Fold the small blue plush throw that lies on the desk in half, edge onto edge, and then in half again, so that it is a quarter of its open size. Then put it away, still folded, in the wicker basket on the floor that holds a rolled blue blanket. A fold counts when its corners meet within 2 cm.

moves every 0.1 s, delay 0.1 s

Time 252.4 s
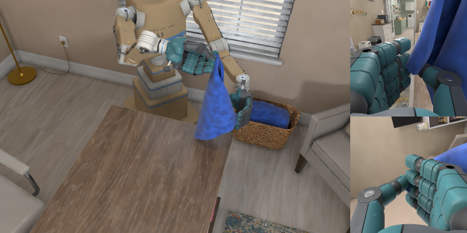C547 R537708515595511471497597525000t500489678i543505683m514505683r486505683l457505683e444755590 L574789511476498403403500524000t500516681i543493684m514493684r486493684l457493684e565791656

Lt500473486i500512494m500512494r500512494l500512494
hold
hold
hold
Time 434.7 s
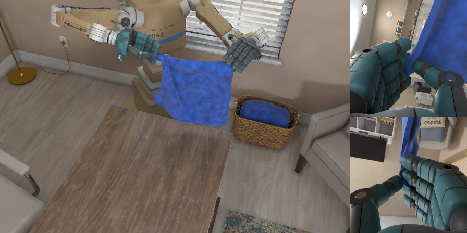C547 R477735564594527479517517597000t500478677i543499682m514499682r486499682l457499682e355728636 L566736545441500419479597516000t500518680i543494684m514494684r486494684l457494684e586782664

hold
hold
hold
hold
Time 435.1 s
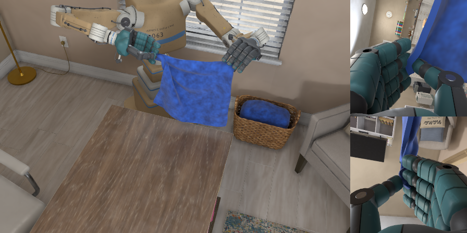C547 R477735564594527479517517597000t500478677i543499682m514499682r486499682l457499682e355728636 L566736545441500419479597516000t500518680i543494684m514494684r486494684l457494684e586782664

R496499505
hold
R496499506
hold
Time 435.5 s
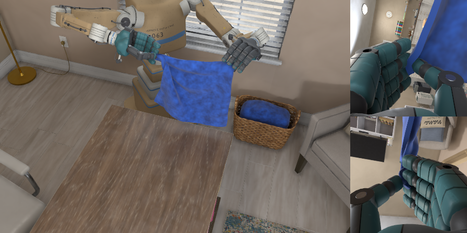C547 R477735563594527479517517597000t500478677i543499682m514499682r486499682l457499682e355728635 L566736545441500419479597516000t500518680i543494684m514494684r486494684l457494684e586782664

hold
hold
hold
hold
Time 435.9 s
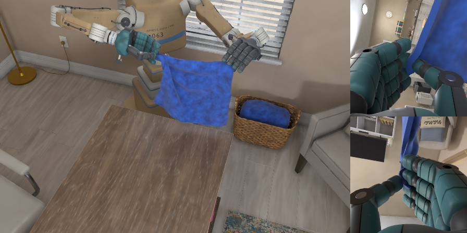C547 R477735564594527479517517597000t500478677i543499682m514499682r486499682l457499682e355728635 L566736545441500419479597516000t500518680i543494684m514494684r486494684l457494684e586782664

R497502504500501499500e497523490 L498490500500497500500
R500505500501502498500e496547479 L496481498500494500500t500489496i500506497m500506497r500506497l500506497
R503508495501504497500 L493473496501491501500t500481492i500509496m500509496r500509496l500509496
R506509491501504497500 L493468494501489501500t500476488i500512494m500512494r500512494l500512494
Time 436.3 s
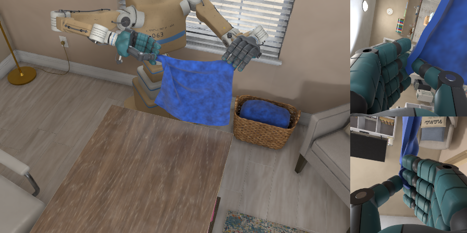C547 R478737562594526478519515597000t500478677i543499682m514499682r486499682l457499682e354742629 L565731543446500416478596515000t500518680i543495684m514494684r486494684l457495684e584780663

R510509489502504497500 L493463494501488501500
R512510487503504497500 L493460493502486501500i500511495m500511495r500511495l500511495
R515512486502505497500 L491459492502485501500t500476489
R518515485502505496500 L490460492501485501500
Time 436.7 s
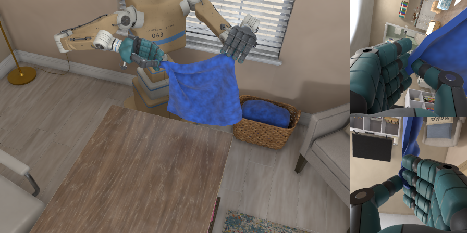C547 R483742556594522473525511596000t500478677i543499682m514499682r486499682l457499682e362764617 L562716539463503407474596513000t500517680i543495683m514495683r486495683l457496683e579772657

R522520487503505494500 L490467493501486501500
R526524488503505493500 L491475495502487501500
R528526491503505493500 L493484496501489501500
R529526493503505493500 L494491497501491501500
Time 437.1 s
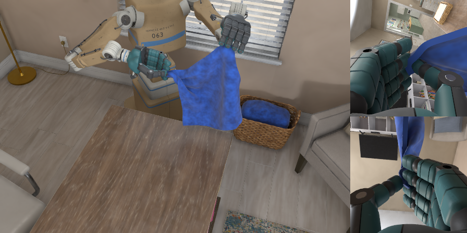C547 R493752549593515468532505595000t500478677i543499682m514499682r486499682l457499682e376788610 L558703535482505402470595510000t500517680i543496683m514495683r486495683l457496683e570764651

R529526495503505492500 L494495498501492501500
R529527495503505492500 L493494499501492501500
R529527495503505492500 L493495499501492500500
R529527495502504492500 L493495498501492500500
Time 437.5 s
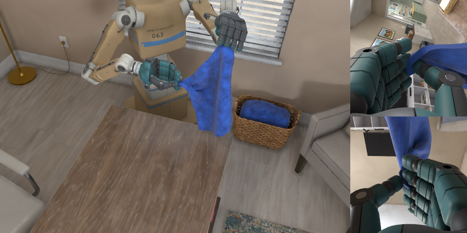C547 R506764545592506462539496592000t500478677i543499682m514499682r486499682l457499682e395810612 L556701533494506400467594508000t500517680i543496683m514496683r486496683l457496683e563763648

R529527495502504492500 L494496498501492501500
R528527494503504493500 L494495498501493501500
R526524495503504493500 L495496498501493500500
R523521496502503494500 L496496499500494500500
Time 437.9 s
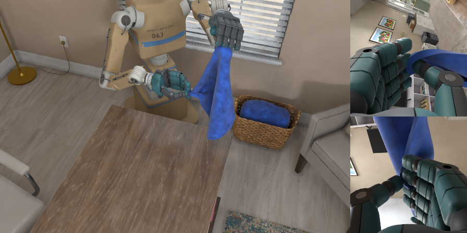C547 R518776541590496456543488589000t500478677i543499682m514499682r486499682l457499682e414826620 L553700531505508400466594506000t500517680i543496683m514496683r486496683l457496683e557760646

R517516498501503496500 L496496501500496500500
R512511499501502497500 L497496501500497500500
R506506500
hold
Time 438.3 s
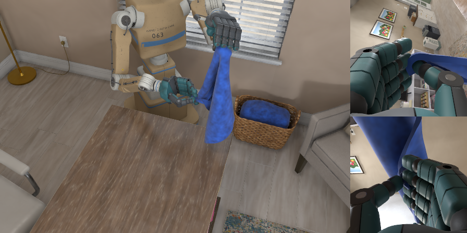C547 R525782540588491453545483588000t500478677i543499682m514499682r486499682l457499682e422830625 L552700531511509401466594505000t500517680i543496683m514496683r486496683l457496683e553760645

hold
hold
Rt500512496i500496498m500496498r500496498l500496498
Rt500503499i500510501m500510501r500510501l500510501 L501497502500499501500
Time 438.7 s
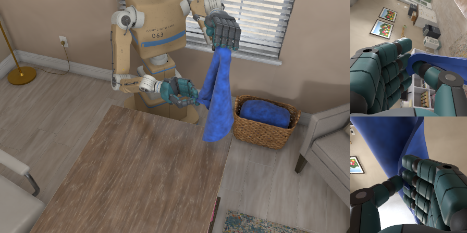C547 R525782540588491453545483588000t500478677i543499682m514499682r486499682l457499682e422830625 L552700531511509401466594504000t500517680i543496683m514496683r486496683l457496683e553760645

Rt500489502i500527502m500527502r500527502l500527502
Rt500482503i500531501m500531501r500531501l500531501
Rt500481503i500523500m500526500r500526500l500523500 L500498503
Rt500487502i500517500m500523499r500523499l500517500
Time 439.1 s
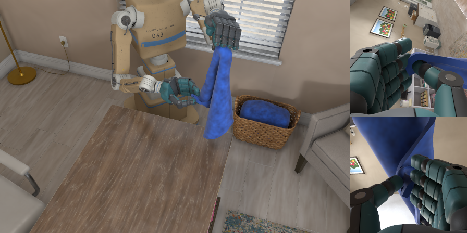C547 R525783539588491453545483588029t500469679i543525684m514525684r486525684l457525684e422831625 L552699530512509401465594504000t500517680i543496683m514496683r486496683l457496683e553759645

Rm500518499r500518499
Rt500497501m500515499r500515499
hold
hold
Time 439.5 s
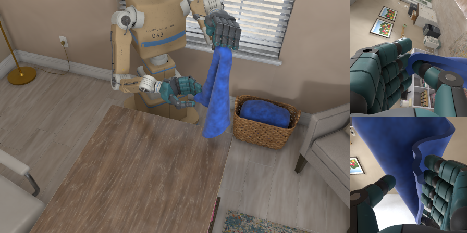C547 R525783539588491453545483588054t500460680i543541683m514541683r486541683l457541683e422830625 L552699531512509401465594504000t500517680i543496683m514496683r486496683l457496683e553759645

R497499504501500499500m500506499r500506499
R489501508504501497500m500504499r500504499
R481503513509501494500m500503499r500503499
R476504516515500489500m500502499
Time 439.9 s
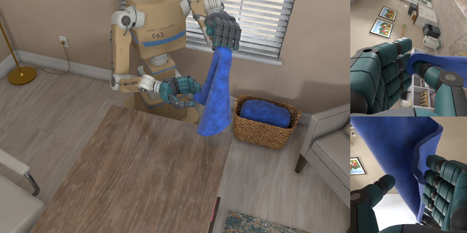C547 R522783541587490452545477586056t500460680i543541683m514541683r486541683l457541683e417832628 L552700530512509401465594504000t500517680i543496683m514496683r486496683l457496683e553759645

R477505515522499484500r500502500
R483504511529497481500m500501500r500501500
R489502508532496479500m500500499r500500499
R494501506534495479500m500497500r500497500
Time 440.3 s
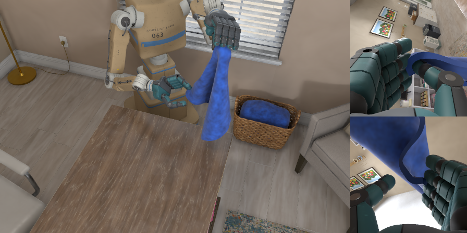C547 R513786546586487450532437571055t500460680i543540683m514541683r486541683l457540683e409835634 L552699531512509401465594504000t500517680i543496683m514496683r486496683l457496683e553759645

R495501505534495479500m500497500r500497500
R495500505534495479500
R495500505534495479500
R496500505534496479500
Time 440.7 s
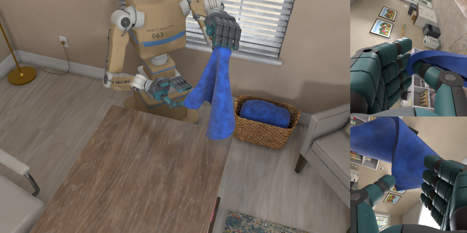C547 R510787548585485449501404529052t500460680i543537683m514537683r486537683l457537683e406836637 L552699531512509401465594504000t500517680i543496683m514496683r486496683l457496683e553759645

R497500504534495479500
R498500504533495479500
R498501503533495479500
R500501502534494478500
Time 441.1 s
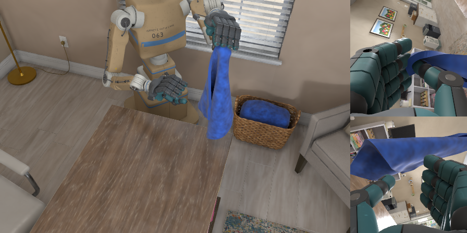C547 R509788549583484447469408478052t500460680i543537683m514537683r486537683l457537683e406837639 L552699531512509401465594504000t500517680i543496683m514496683r486496683l457496683e553759645

R501500501534494478500
R501500502533494478500
R500500502533494479500
R500500502533494479500
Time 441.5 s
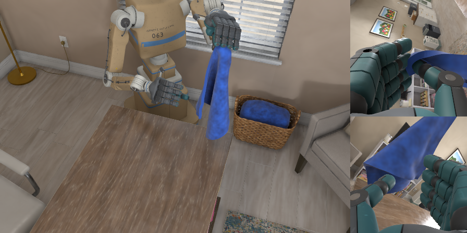C547 R509789549583483447447446435052t500460680i543537683m514537683r486537683l457537683e407838640 L552699531512509401465594504000t500517680i543496683m514496683r486496683l457496683e553759645

R500500502531494480500
R501500502526495483500
R501499502518497488500
R500498502509499494500
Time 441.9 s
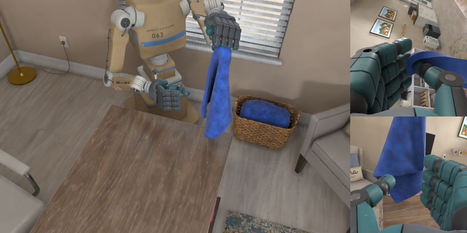C547 R509790549583483446445495417052t500460680i543537683m514537683r486537683l457537683e407839641 L552699531512509401465594504000t500517680i543496683m514496683r486496683l457496683e553759645

R500498502
hold
hold
hold
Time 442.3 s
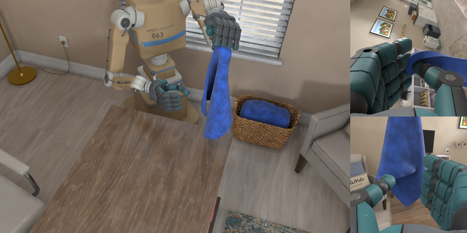C547 R509790549582483446445500417052t500460680i543537683m514537683r486537683l457537683e407839642 L552699531512509401465594504000t500517680i543496683m514496683r486496683l457496683e553759645

hold
hold
hold
hold
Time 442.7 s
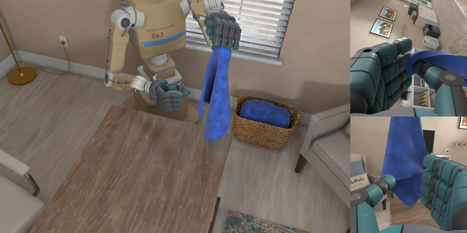C547 R509790549582483446445500417052t500460680i543537683m514537683r486537683l457537683e407839642 L552699531512509401465594504000t500517680i543496683m514496683r486496683l457496683e553759645

hold
hold
hold
hold
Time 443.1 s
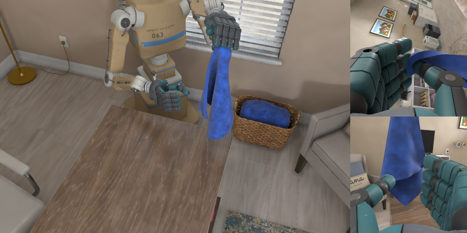C547 R509790549582483446445500417052t500460680i543537683m514537683r486537683l457537683e407839642 L552699531512509401465594504000t500517680i543496683m514496683r486496683l457496683e553759645

hold
hold
hold
hold
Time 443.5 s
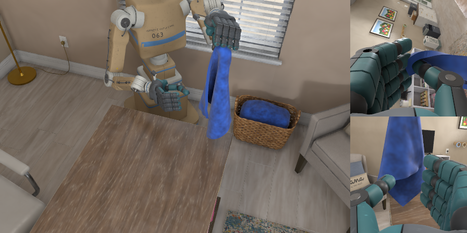C547 R509790549582483446445500417052t500460680i543537683m514537683r486537683l457537683e407839642 L552699531512509401465594504000t500517680i543496683m514496683r486496683l457496683e553759645

hold
hold
hold
hold
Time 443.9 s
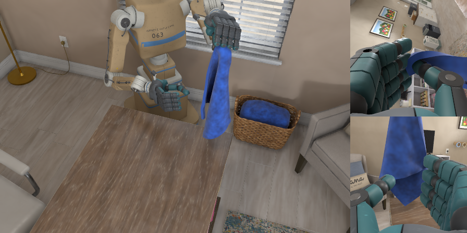C547 R509790549582483446445500417052t500460680i543537683m514537683r486537683l457537683e407839642 L552699531512509401465594504000t500517680i543496683m514496683r486496683l457496683e553759645

hold
hold
hold
hold
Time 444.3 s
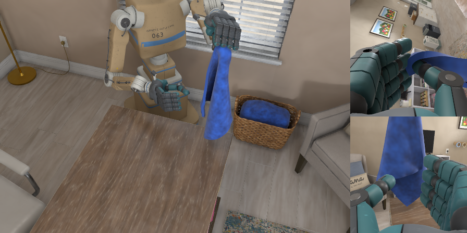C547 R509790549582483446445500417052t500460680i543537683m514537683r486537683l457537683e407839642 L552699531512509401465594504000t500517680i543496683m514496683r486496683l457496683e553759645

hold
hold
hold
hold
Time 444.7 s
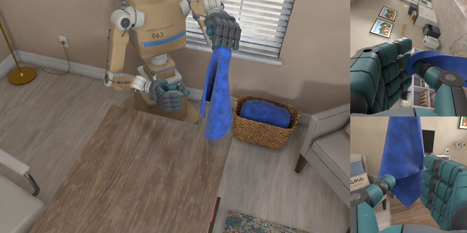C547 R509790549582483446445500417052t500460680i543537683m514537683r486537683l457537683e407839642 L552699531512509401465594504000t500517680i543496683m514496683r486496683l457496683e553759645

hold
hold
hold
hold
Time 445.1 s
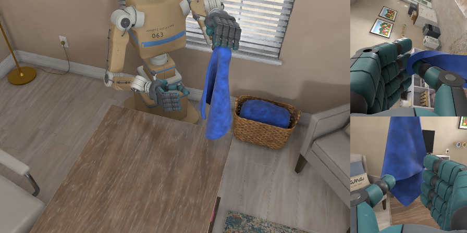C547 R509790549582483446445500417052t500460680i543537683m514537683r486537683l457537683e407839642 L552699531512509401465594504000t500517680i543496683m514496683r486496683l457496683e553759645

hold
hold
hold
hold
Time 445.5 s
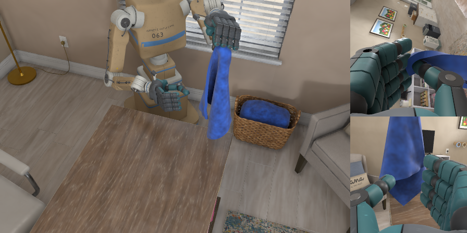C547 R509790549582483446445500417052t500460680i543537683m514537683r486537683l457537683e407839642 L552699531512509401465594504000t500517680i543496683m514496683r486496683l457496683e553759645

hold
hold
hold
hold
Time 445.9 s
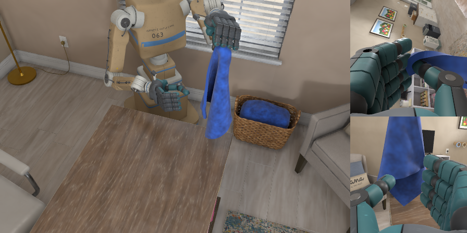C547 R509790549582483446445500417052t500460680i543537683m514537683r486537683l457537683e407839642 L552699531512509401465594504000t500517680i543496683m514496683r486496683l457496683e553759645

hold
hold
hold
hold
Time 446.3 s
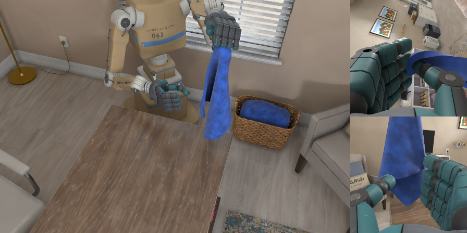C547 R509790549582483446445500417052t500460680i543537683m514537683r486537683l457537683e407839642 L552699531512509401465594504000t500517680i543496683m514496683r486496683l457496683e553759645

hold
hold
hold
hold
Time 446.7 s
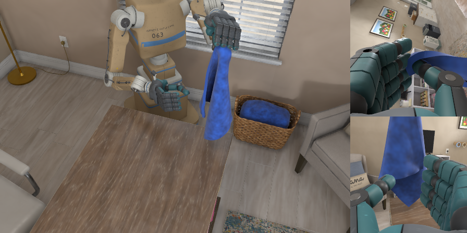C547 R509790549582483446445500417052t500460680i543537683m514537683r486537683l457537683e407839642 L552699531512509401465594504000t500517680i543496683m514496683r486496683l457496683e553759645

hold
hold
hold
hold
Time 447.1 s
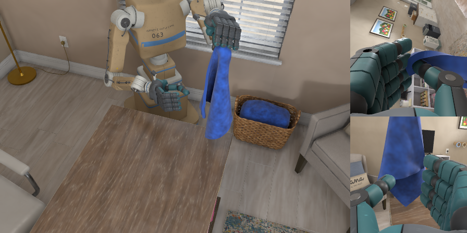C547 R509790549582483446445500417052t500460680i543537683m514537683r486537683l457537683e407839642 L552699531512509401465594504000t500517680i543496683m514496683r486496683l457496683e553759645

hold
hold
hold
hold
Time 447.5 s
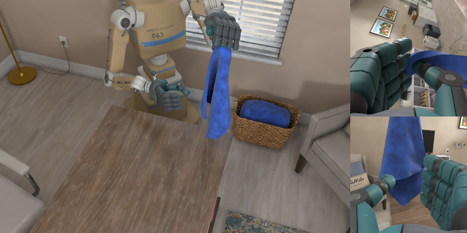C547 R509790549582483446445500417052t500460680i543537683m514537683r486537683l457537683e407839642 L552699531512509401465594504000t500517680i543496683m514496683r486496683l457496683e553759645

hold
hold
hold
hold
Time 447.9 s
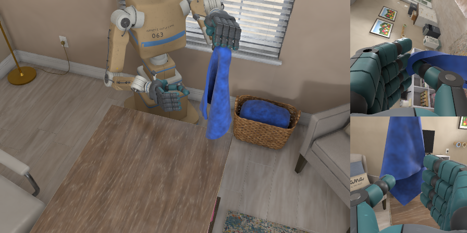C547 R509790549582483446445500417052t500460680i543537683m514537683r486537683l457537683e407839642 L552699531512509401465594504000t500517680i543496683m514496683r486496683l457496683e553759645

hold
hold
hold
hold
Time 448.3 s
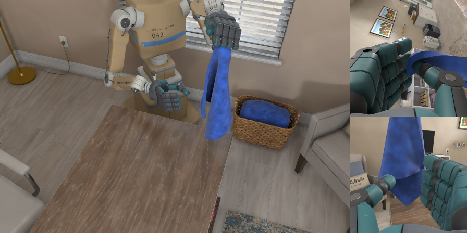C547 R509790549582483446445500417052t500460680i543537683m514537683r486537683l457537683e407839642 L552699531512509401465594504000t500517680i543496683m514496683r486496683l457496683e553759645

hold
hold
hold
hold
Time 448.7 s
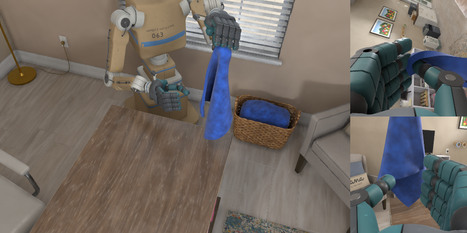C547 R509790549582483446445500417052t500460680i543537683m514537683r486537683l457537683e407839642 L552699531512509401465594504000t500517680i543496683m514496683r486496683l457496683e553759645

hold
hold
hold
hold
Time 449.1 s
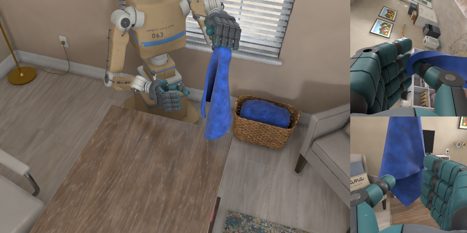C547 R509790549582483446445500417052t500460680i543537683m514537683r486537683l457537683e407839642 L552699531512509401465594504000t500517680i543496683m514496683r486496683l457496683e553759645

hold
hold
hold
hold
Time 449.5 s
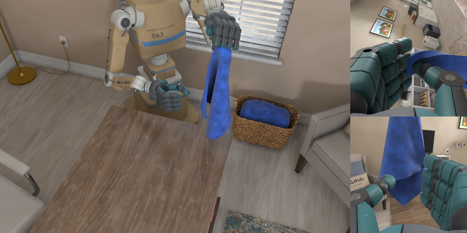C547 R509790549582483446445500417052t500460680i543537683m514537683r486537683l457537683e407839642 L552699531512509401465594504000t500517680i543496683m514496683r486496683l457496683e553759645

hold
hold
hold
hold
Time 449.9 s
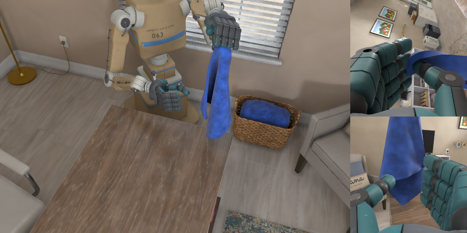C547 R509790549582483446445500417052t500460680i543537683m514537683r486537683l457537683e407839642 L552699531512509401465594504000t500517680i543496683m514496683r486496683l457496683e553759645

hold
hold
hold
hold
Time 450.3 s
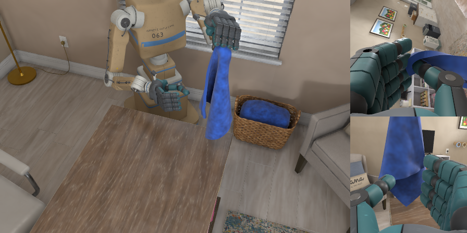C547 R509790549582483446445500417052t500460680i543537683m514537683r486537683l457537683e407839642 L552699531512509401465594504000t500517680i543496683m514496683r486496683l457496683e553759645

hold
hold
hold
hold
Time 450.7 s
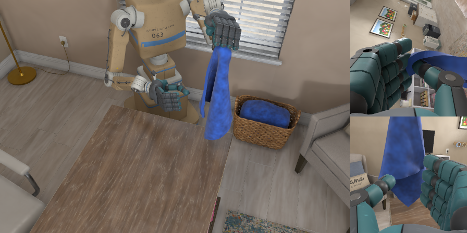C547 R509790549582483446445500417052t500460680i543537683m514537683r486537683l457537683e407839642 L552699531512509401465594504000t500517680i543496683m514496683r486496683l457496683e553759645

hold
hold
hold
hold
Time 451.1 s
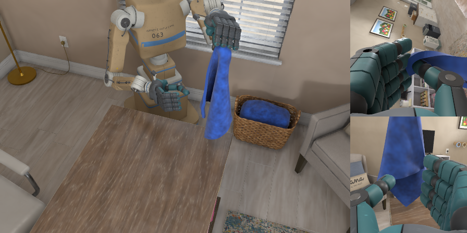C547 R509790549582483446445500417052t500460680i543537683m514537683r486537683l457537683e407839642 L552699531512509401465594504000t500517680i543496683m514496683r486496683l457496683e553759645

hold
hold
hold
hold
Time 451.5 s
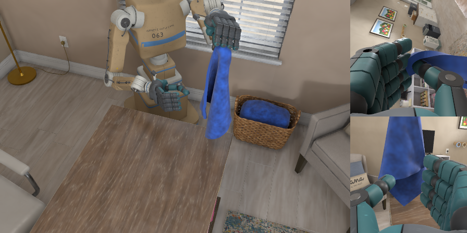C547 R509790549582483446445500417052t500460680i543537683m514537683r486537683l457537683e407839642 L552699531512509401465594504000t500517680i543496683m514496683r486496683l457496683e553759645

hold
hold
hold
hold
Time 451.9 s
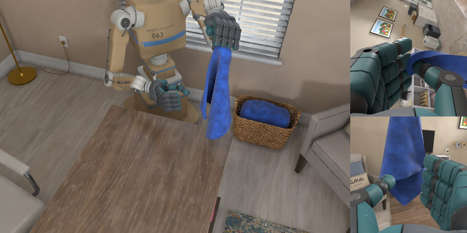C547 R509790549582483446445500417052t500460680i543537683m514537683r486537683l457537683e407839642 L552699531512509401465594504000t500517680i543496683m514496683r486496683l457496683e553759645

hold
hold
hold
hold
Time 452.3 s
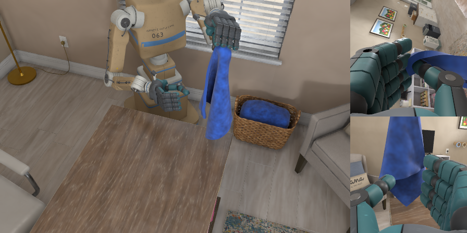C547 R509790549582483446445500417052t500460680i543537683m514537683r486537683l457537683e407839642 L552699531512509401465594504000t500517680i543496683m514496683r486496683l457496683e553759645

hold
hold
hold
hold
